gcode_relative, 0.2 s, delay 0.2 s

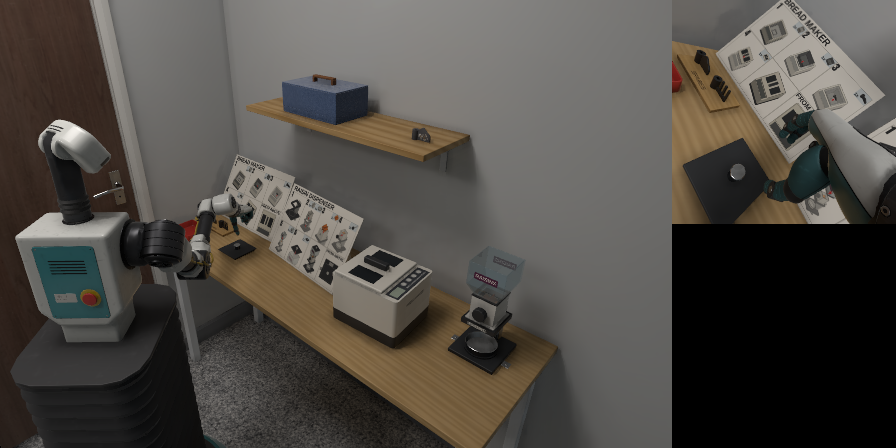R 710 -236 883, 20 -5 -98, 95 -24 21, 62, tips 15 9 125, 24 86 126, 6 86 125, -10 40 66, -22 39 59. Base. Camera -984 -599 1804, 88 -1 -48, -2 -100 0

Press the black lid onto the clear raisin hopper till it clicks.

G91 G1 X0.9 Y7.2 Z-8.9 A0.0 B0.0 C0.0 S49.2
M100 (thumb) 0.0 3.1 0.0
M100 (index) 0.0 -2.9 0.0
M100 (middle) 0.0 -3.4 0.0
